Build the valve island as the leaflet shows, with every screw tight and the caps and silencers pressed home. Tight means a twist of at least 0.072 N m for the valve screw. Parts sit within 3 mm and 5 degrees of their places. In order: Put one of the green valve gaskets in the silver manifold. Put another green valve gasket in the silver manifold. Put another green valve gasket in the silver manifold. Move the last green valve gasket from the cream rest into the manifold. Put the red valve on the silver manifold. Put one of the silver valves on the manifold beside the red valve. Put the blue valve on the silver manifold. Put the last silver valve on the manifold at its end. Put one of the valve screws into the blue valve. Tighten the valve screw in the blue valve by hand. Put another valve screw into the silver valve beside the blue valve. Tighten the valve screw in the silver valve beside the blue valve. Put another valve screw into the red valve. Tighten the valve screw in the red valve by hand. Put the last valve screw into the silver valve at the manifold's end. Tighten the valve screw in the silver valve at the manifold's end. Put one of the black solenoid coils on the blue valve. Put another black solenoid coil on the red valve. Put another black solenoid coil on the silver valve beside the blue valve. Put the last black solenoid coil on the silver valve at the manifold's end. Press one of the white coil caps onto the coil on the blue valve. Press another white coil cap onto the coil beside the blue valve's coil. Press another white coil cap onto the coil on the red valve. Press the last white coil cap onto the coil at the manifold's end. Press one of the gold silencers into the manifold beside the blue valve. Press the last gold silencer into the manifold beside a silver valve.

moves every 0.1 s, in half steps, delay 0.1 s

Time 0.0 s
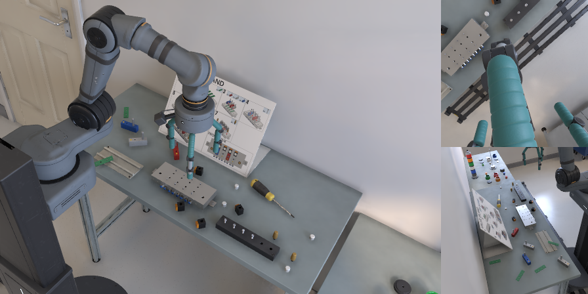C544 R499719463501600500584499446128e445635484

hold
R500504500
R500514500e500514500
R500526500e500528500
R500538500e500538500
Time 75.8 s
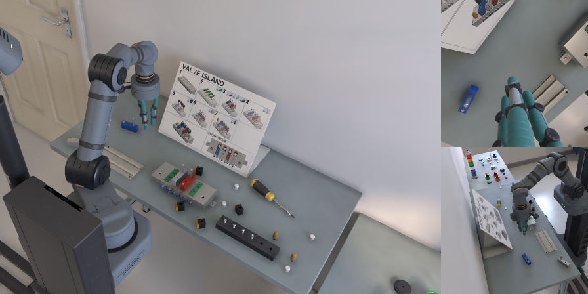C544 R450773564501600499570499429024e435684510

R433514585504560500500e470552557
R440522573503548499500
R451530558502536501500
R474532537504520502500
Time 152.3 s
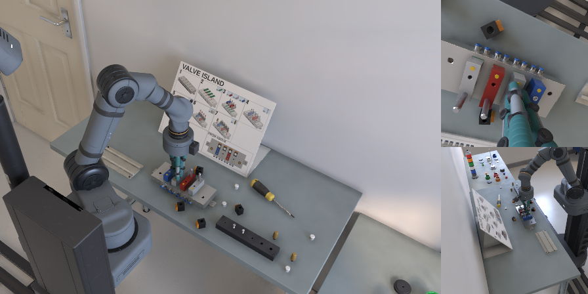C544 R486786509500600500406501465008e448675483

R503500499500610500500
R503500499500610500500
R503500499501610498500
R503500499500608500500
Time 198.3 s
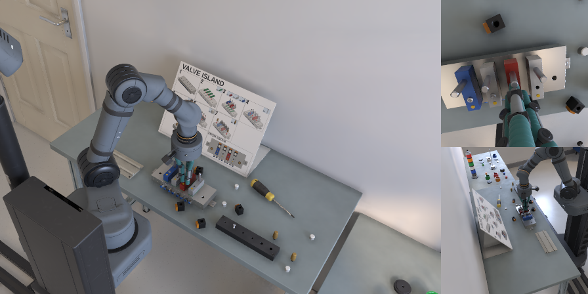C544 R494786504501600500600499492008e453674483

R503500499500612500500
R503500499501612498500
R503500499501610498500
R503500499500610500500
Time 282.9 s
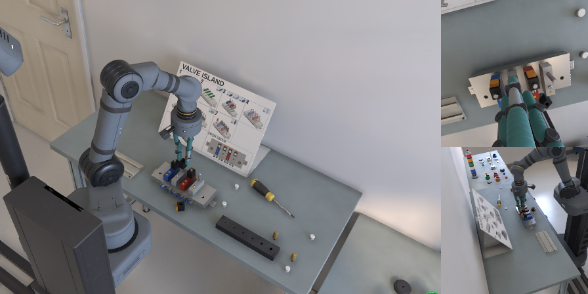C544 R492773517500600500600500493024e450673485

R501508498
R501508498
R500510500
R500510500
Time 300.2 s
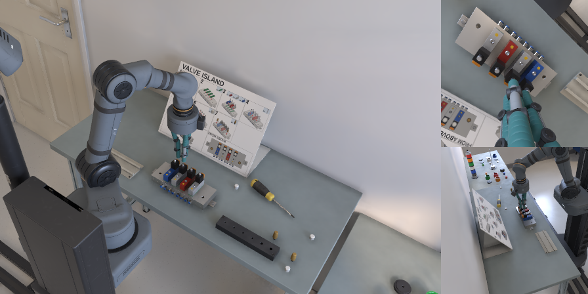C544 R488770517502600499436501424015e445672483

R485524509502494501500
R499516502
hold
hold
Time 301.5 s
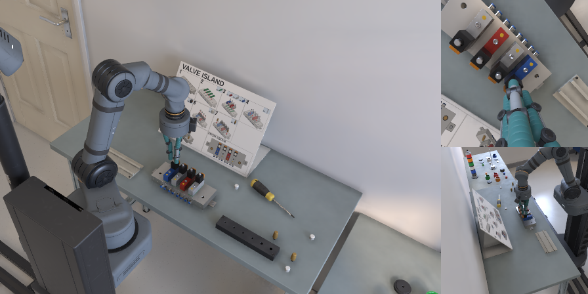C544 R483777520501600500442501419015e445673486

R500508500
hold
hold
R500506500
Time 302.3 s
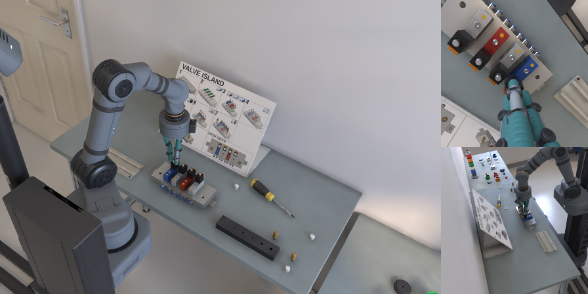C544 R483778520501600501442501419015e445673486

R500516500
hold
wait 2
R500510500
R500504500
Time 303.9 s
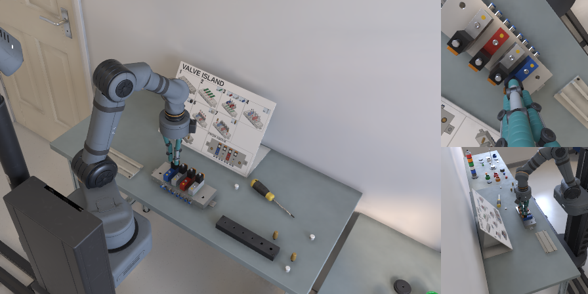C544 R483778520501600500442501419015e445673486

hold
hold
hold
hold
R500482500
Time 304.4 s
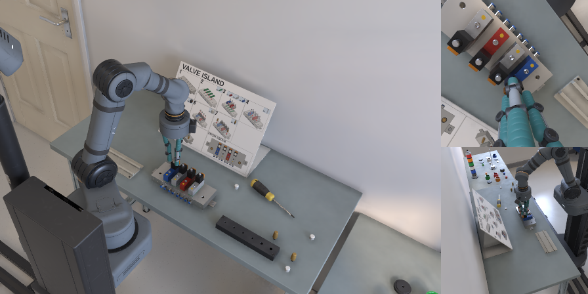C544 R483778520501600500442501419022e445673486

R504464500499500502506
R535464495
R567478490500498500500
R589500489
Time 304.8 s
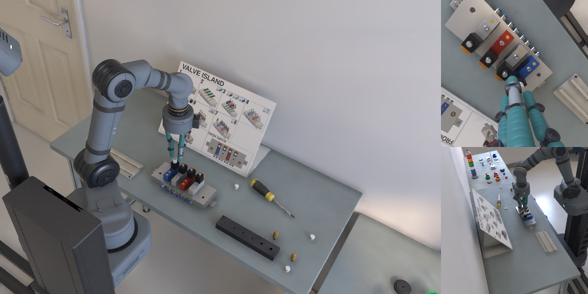C544 R487772519501600500442501419028e446672485

R596520487
R599530484500498500500
R599532484
R597532485501498498500
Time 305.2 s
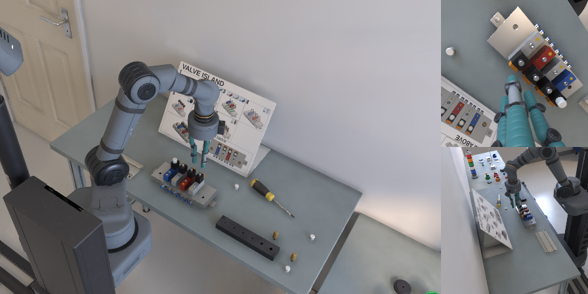C544 R508776516500600500443500418028e461675488

R597532485501498498500
R596534487501498498500
R591538487503496499500
R574544489
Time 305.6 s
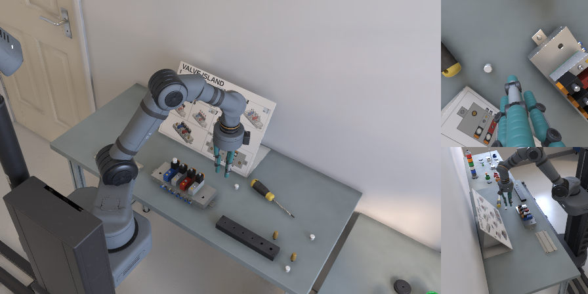C544 R529783513500600499445499417028e480682491

R553546491
R528538496
R511526500
R502512501
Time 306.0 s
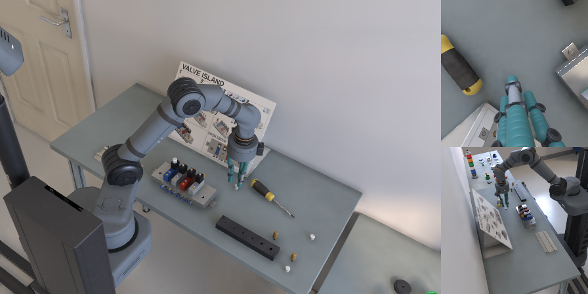C544 R539792511500600500446500416028e492688492

hold
hold
hold
R501510503
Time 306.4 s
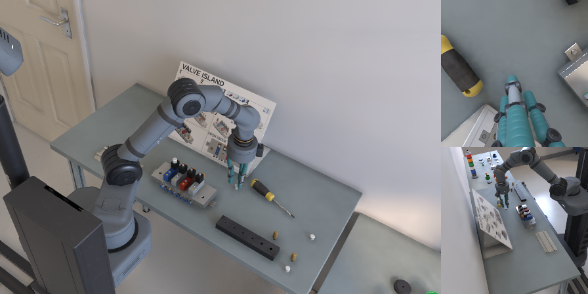C544 R539793512501600501446501416028e492689492

R503520503
R503524503
R501524503498500499500
R500520500
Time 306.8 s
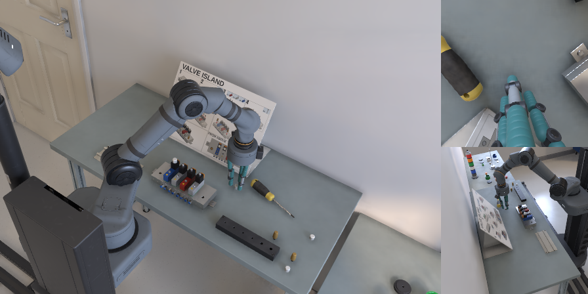C544 R540797512501600500446501416028e494690493

R500514500
hold
R500504500
hold
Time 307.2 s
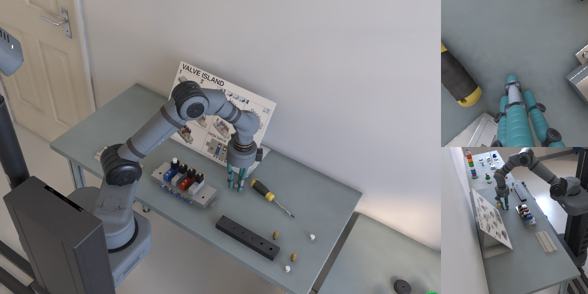C544 R540800512501600500446500416028e495692494

R500500500500500500472
hold
hold
hold
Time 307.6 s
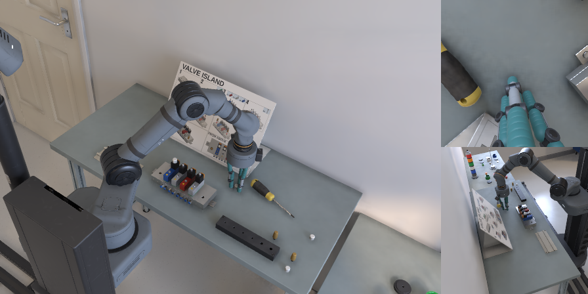C544 R540800512501600500446500416017e495692494

hold
hold
hold
hold
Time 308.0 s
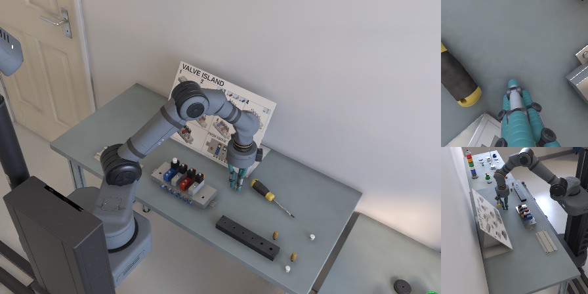C544 R540800512501600500446500416015e495692494

hold
hold
R500484500500498500500
R497464501500494500500
R487442501500482500500
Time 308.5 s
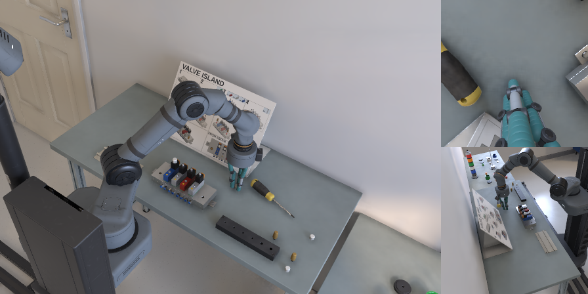C544 R540799512501600500446500416015e494692493

R474426500500468500500
R452426502499458502500
R429436506499454502500
R415452507499450502500
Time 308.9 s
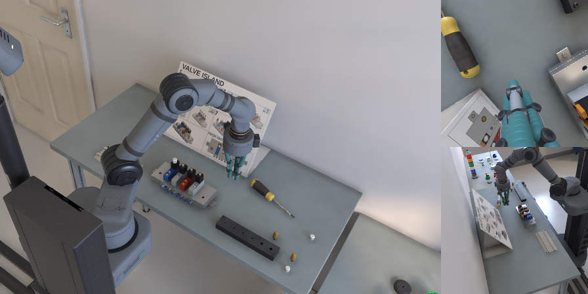C544 R534784512502600500465501406015e485683491

R407462506498450504500
R403468506497450503500
R403470506497450501500
R403472506499450502500
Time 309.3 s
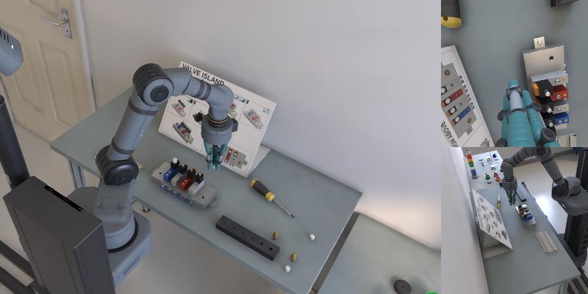C544 R515775514501600500502500400015e468675487

R405476505498452504500e425488483
R420494506498462504500
R436510504499472502500
R464520503499484502500
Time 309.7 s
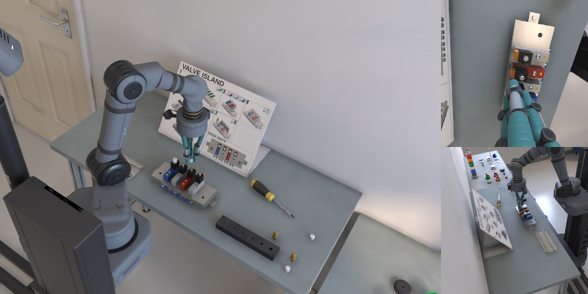C544 R493771515501600500537500407015e449671483

R487522501
R497514501
R500504500
hold
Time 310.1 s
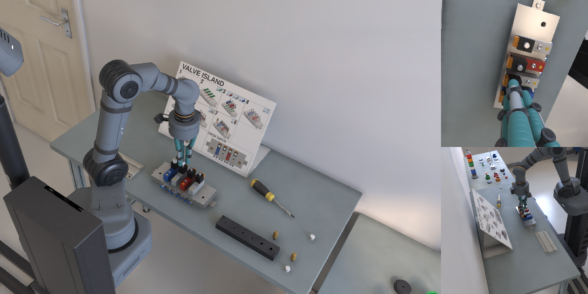C544 R490774515500600500541500409015e450672484

hold
hold
R500504500
R500508500
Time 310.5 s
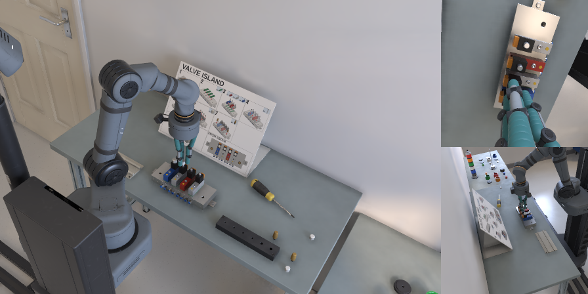C544 R490774515500600500541500409015e450672484

R500510500
R502508501
R500506500
R500508500
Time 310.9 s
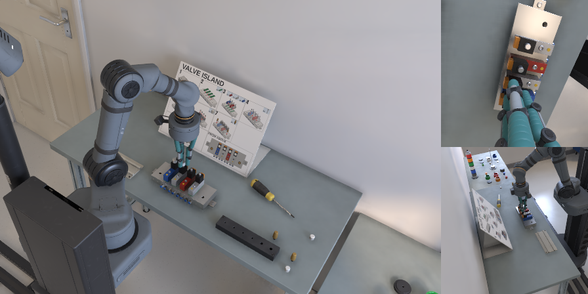C544 R490776515500600500541500409015e450672484

R500508500
R500508500
hold
hold
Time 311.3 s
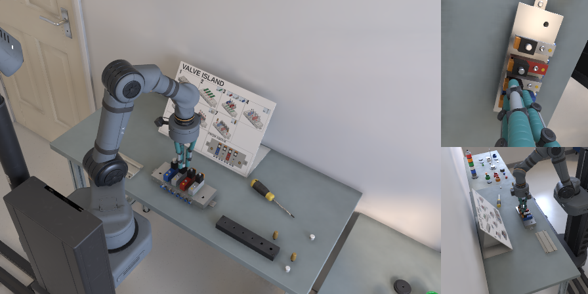C544 R490778515500600500541500409015e451672485

hold
R500504500
R500510500
R500512500
R500514500
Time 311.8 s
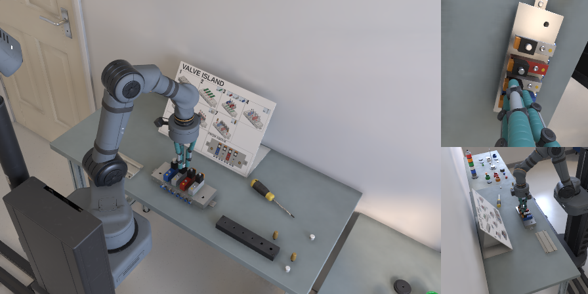C544 R490778515501600501541500409015e451672485

R500516500
hold
hold
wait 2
R500508500
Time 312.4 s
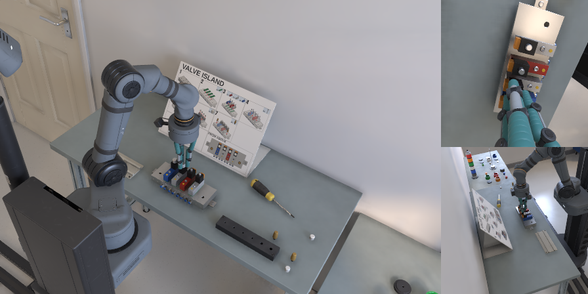C544 R490778515501600501541500409015e451672485

R500502500
R500500500
R500496500
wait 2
R500500500
hold
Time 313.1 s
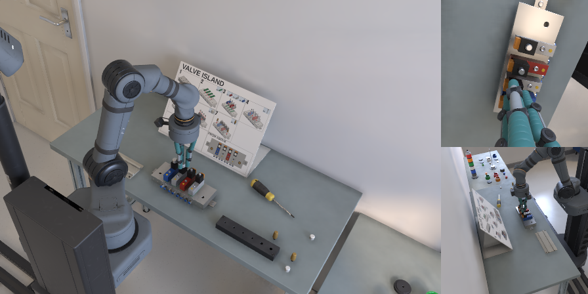C544 R490778515500600500541500409015e451672485

hold
hold
R500500500500500500510
R500500500500500500507
hold
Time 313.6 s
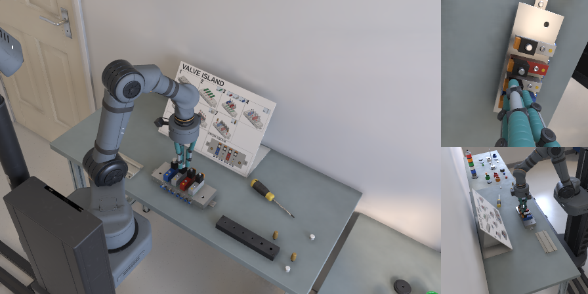C544 R490778515501600500541500409015e451672485

hold
hold
hold
R503480499
R509462495500500500506
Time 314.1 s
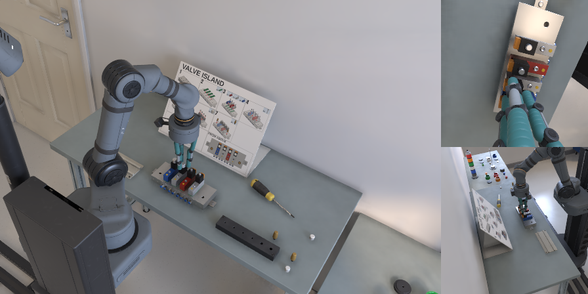C544 R490778515500600500541500409022e451672485

R538462481
R569476468
R593496458499498502500
R598510456
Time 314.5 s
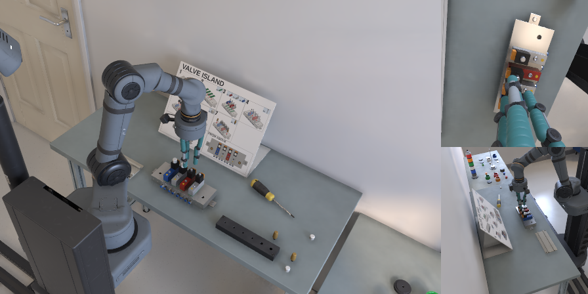C544 R498771512501600500541500409028e454671482

R597514453
R597514453
R597516453501498498500
R597516453
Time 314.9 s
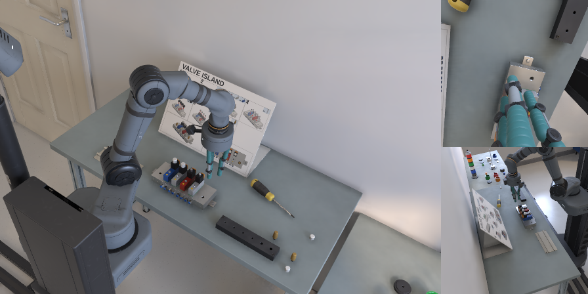C544 R519773501500600500542500409028e471674482

R597516453
R598516456
R598516456499498497500
R597514453
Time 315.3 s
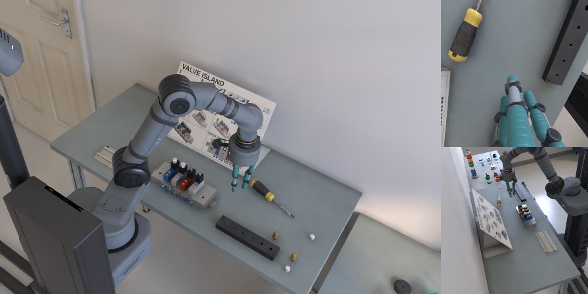C544 R541777491500600500543500410028e489678479

R597514453
R597516453
R598516456501498498500
R598516456
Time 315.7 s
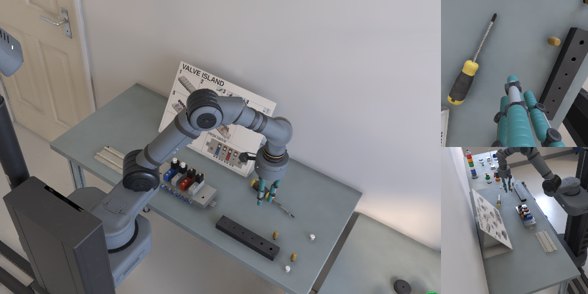C544 R564781479500600499544500410028e513688472

R599516454e577550469
R599516454e579556465
R598516456502498496500e580558461
R595520457
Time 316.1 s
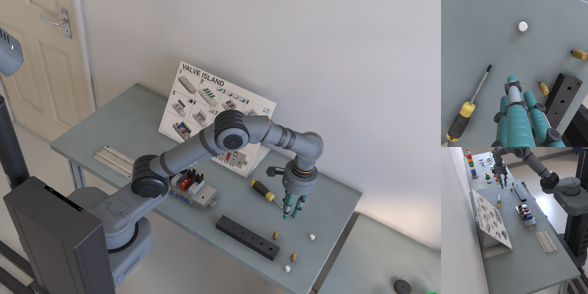C544 R583784471499600499545500411028e526697467

R580526461
R561532471
R538532485
R519526497
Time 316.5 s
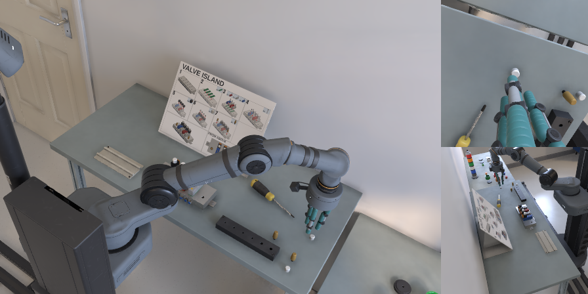C544 R600789462500600500545500411028e542710458

R506514502
hold
hold
R502500501
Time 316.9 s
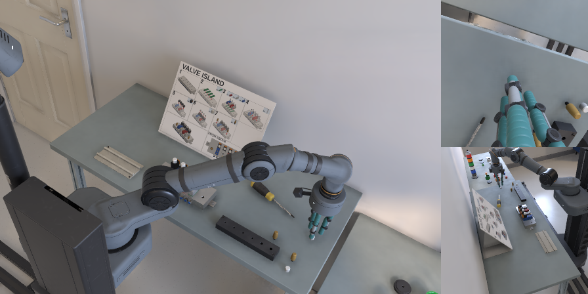C544 R602793461501600500545500411028e544713458

hold
hold
R497508497
R495518496
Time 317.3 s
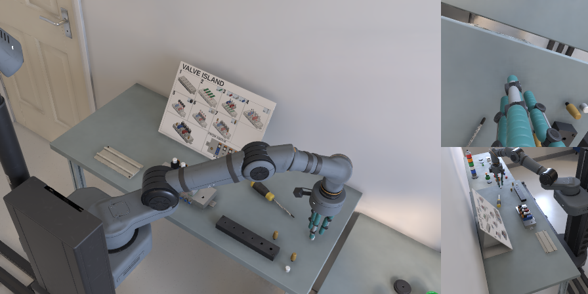C544 R603793461501600500545500411028e544713458

R497524497
R500526500
R500522500
R501514498
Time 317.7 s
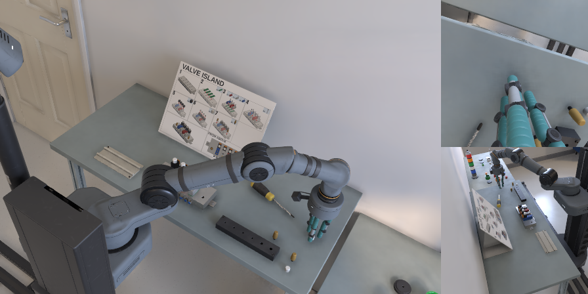C544 R602798461501600500545500411028e543714458

R501506498
R500502500
hold
R500500500500498500472
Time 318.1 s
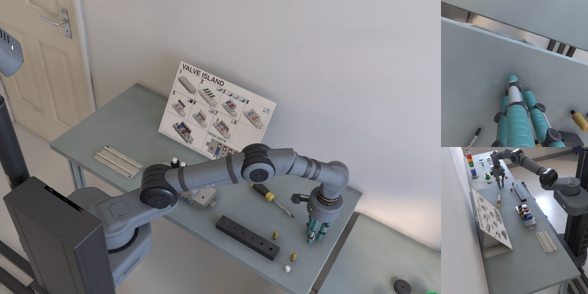C544 R602800461501600500545500411028e544715458

R500500500
hold
hold
hold
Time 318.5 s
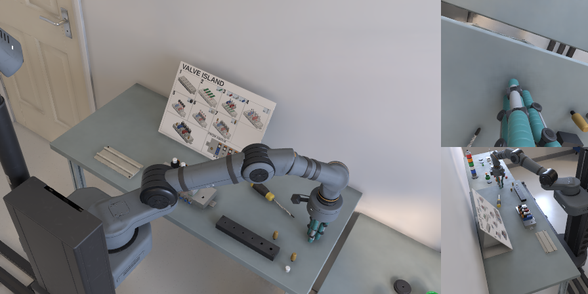C544 R602800461501600500546500411015e544715458

hold
hold
hold
hold
